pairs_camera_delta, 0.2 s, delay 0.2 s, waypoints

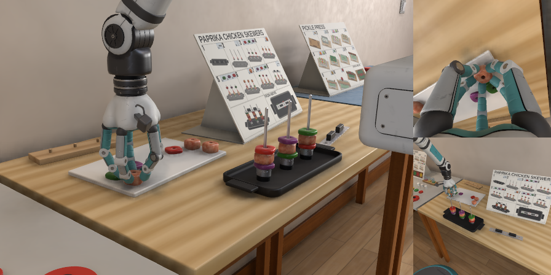R -136 63 834, 0 96 29, -84 -16 52, 29, tips 0 -22 147, 24 -8 147, 14 19 147, -13 18 147, -19 -6 146. Base. Camera 334, 0 -96 -29

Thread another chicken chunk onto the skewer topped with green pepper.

position x=+0 y=-8 z=-2 grip=-16 thumb thumb_x=+0 thumb_y=+11 thumb_z=-5 index index_x=-14 index_y=+4 index_z=-7 middle middle_x=-8 middle_y=-12 middle_z=-7 ring ring_x=+9 ring_y=-12 ring_z=-7 little little_x=+12 little_y=+4 little_z=-7 | base forward=+0 left=+0 turn_left=+0.0
